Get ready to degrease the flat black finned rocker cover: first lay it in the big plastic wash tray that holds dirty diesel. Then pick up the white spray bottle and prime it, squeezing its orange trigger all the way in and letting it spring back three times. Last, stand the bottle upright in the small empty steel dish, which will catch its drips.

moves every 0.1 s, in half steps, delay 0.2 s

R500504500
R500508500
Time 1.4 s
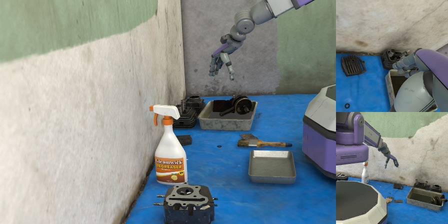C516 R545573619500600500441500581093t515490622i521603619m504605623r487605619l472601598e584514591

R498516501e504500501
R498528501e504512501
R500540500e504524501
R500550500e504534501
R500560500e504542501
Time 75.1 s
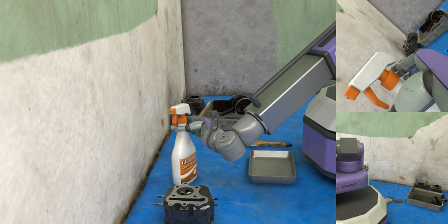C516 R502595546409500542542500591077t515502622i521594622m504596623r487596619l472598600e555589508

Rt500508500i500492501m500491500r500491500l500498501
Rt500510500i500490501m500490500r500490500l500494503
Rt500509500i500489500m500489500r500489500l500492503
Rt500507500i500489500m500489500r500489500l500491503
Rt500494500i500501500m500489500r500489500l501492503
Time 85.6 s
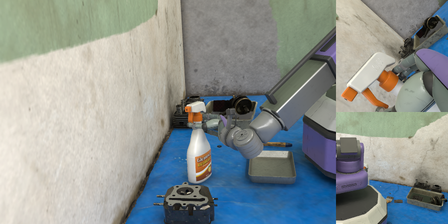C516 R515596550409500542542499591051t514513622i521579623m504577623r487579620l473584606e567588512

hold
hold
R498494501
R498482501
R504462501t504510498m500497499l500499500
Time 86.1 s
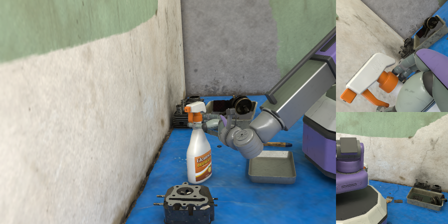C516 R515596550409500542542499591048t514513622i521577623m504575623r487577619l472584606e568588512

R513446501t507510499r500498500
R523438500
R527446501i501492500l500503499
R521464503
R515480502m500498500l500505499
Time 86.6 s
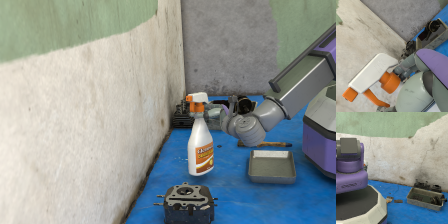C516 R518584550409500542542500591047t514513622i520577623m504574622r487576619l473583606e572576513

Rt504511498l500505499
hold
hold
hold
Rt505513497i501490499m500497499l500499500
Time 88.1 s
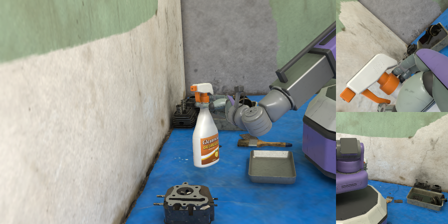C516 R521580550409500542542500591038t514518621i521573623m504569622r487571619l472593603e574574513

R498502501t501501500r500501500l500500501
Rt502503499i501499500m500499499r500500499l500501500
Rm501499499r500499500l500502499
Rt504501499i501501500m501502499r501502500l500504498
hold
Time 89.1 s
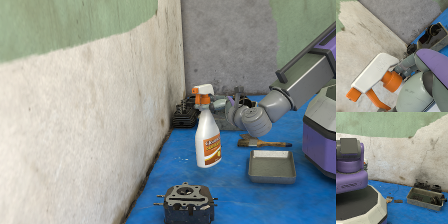C516 R521580550409500542542500591054t512511621i520583623m503577622r487579619l472596601e574574513

Rt502505500m500498500l500491503
R500500500500496500500l500490503
R501500502500492500500l501490503
R502502506501486498500l501490502
R502502508501480498500t502506499i501497500l500504499
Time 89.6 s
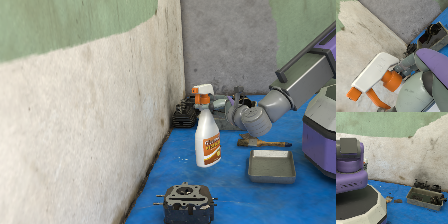C516 R521580550408499540540500592054t512511622i520583623m504578623r487580620l472584606e575574514

R503502510500472500500l500503499
R503500512500466500500
R504502514502462499500l500502499
R502500516502460499500l500504499
R502502514502458499500l500505499
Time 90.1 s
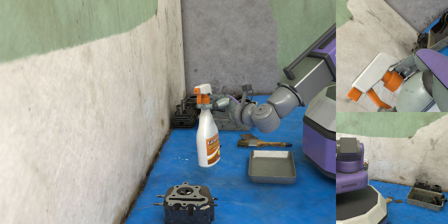C516 R521580552402499518518499598053t512512622i520583623m504578623r487580620l473585605e585573524

R504502514500458500500
R504502514500460500500
R504500515500462500500
R506502515502460499500
R508502514502460499500
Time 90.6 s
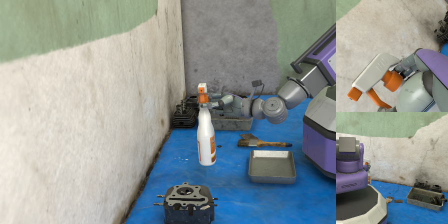C516 R521580554402498482482499598053t512512622i520583623m504578623r487580620l472590604e595572542

R507502513502460499500
R510504514500460500500
R510504514500460500500
R512502513501460502500
R514500513501460502500
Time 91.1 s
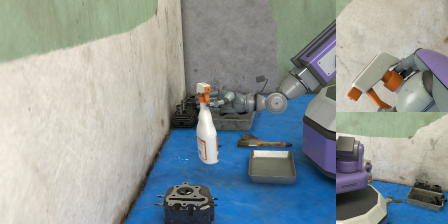C516 R524581556414498449449498586053t512512622i520584623m504578623r487580620l472590604e600572560

R516500512500460500500
R517500510500460500500
R519500510500460500500
R523500509500460500500
R527500508502460499500
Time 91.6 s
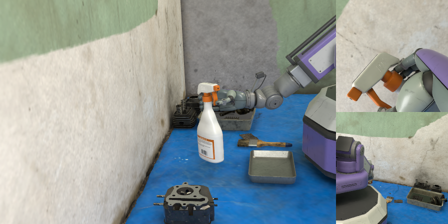C516 R529581557438497422422498562053t512512622i520584623m504578623r487580620l472590604e600573576

R531500507502458499500
R535500507500458500500
R537500507500460500500
R538500505500460500500
R542500504501458502500
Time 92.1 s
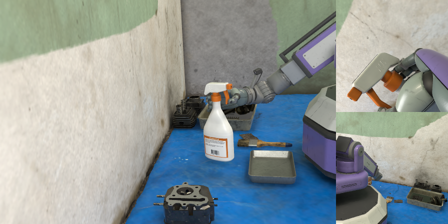C516 R538581558469497405405499531053t512512622i520584623m504578623r487580620l472590604e598573591

R546500503501458502500
R552500503500458500500
R556498502498458501500
R562498500498458501500
R565498498501458502500
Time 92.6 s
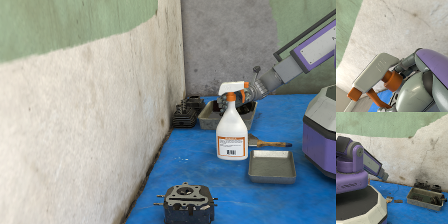C516 R552581558504497400400499496053t512512622i520584623m504578623r487580620l472590604e595574601

R569498497501458502500
R569500497499462502500
R567500497498470501500
R563500496500478500500
R553500499501488502500
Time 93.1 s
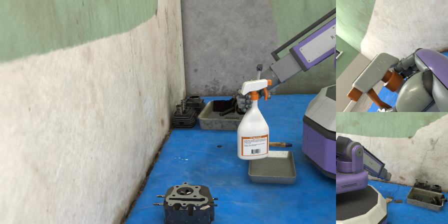C516 R571581558537497407407499463053t512512622i520584623m503578623r487580620l472590604e596574604

R544498501
R529498501
R514498498
R506500498
hold
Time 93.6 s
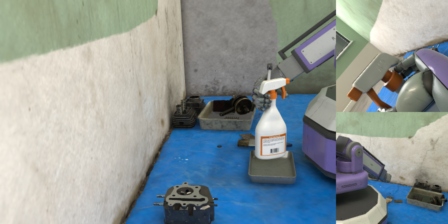C516 R583581558544497410410499456053t512512622i520584623m503578623r487580620l472590604e603573604

hold
hold
R498506501
R496512501
R498526501
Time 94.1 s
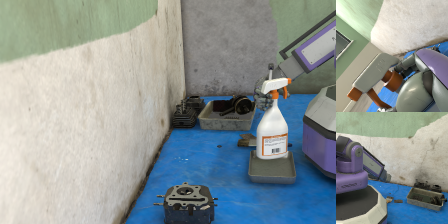C516 R583581557544497410410499456053t512512622i520584623m503578623r487580620l472590604e603573604

R500536500
R499546498
R497548497
R498538499
R498524501t501503500r501499500
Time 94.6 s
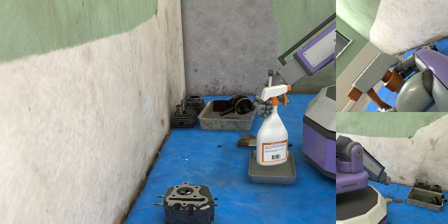C516 R583589557544497410410499456053t512512622i520584623m503578623r487580620l472590604e602582604

R500516500t500501500i500499500m500499500r500499500
R500514500t501500500i500501500m500501500r500501500
R498514501t500500499l500501500
R499512502t500499500i500501500m500502500r500502500
Ri500501500m500502500l500502499
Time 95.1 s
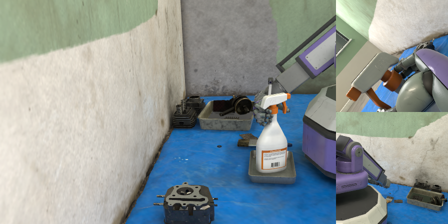C516 R583594557544497410410498456055t512511622i520585623m504578623r488580620l473590604e601586605

Rt500497500i500503500m500504500r500504500l500503499
Ri500504500m500504500r500504500l500504498
Rr500504500l500502499
Rt502500500i500499500m500504500
Rt502498500i501500500m500505500r500504500l499501500
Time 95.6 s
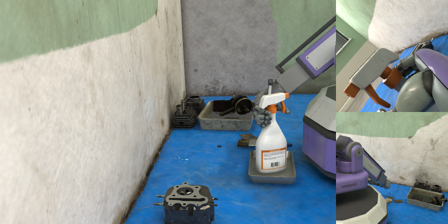C516 R583595557544497410410498456062t512508622i520588623m503583623r487585620l473595602e601586605

Rt502495500i501504500m500508500r500507500l499504498
Rt501491500i501508499m500510500r500509500l499506497
Rt501490500i500509498m501511500r500510500l500505497
Rt501492500i500507498m501508500r500507500
Rr500505500
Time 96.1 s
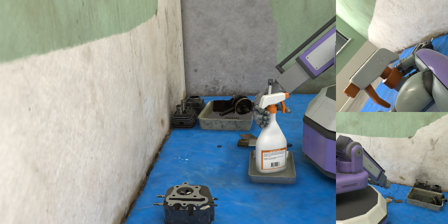C516 R583595557544497410410498456077t514501622i521594622m503594623r487594620l472599600e601586605

Rm500502500
hold
R497502505t500499500i500501500m500501500r500501500
R495504512
R488504526t500497500i500502499m500503500r500502500
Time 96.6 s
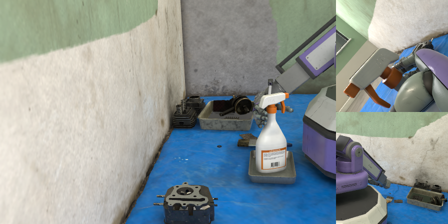C516 R583595557544497410410498456089t515495622i521599620m504600623r487601620l472601599e601586605

R480504542t500498500
R473502556t500497500i500502499m500503500r500503500
R468502562i500502499m500502500
R467490562500502500500t500498500i500502499m500502500r500502500
R467474562500508500500
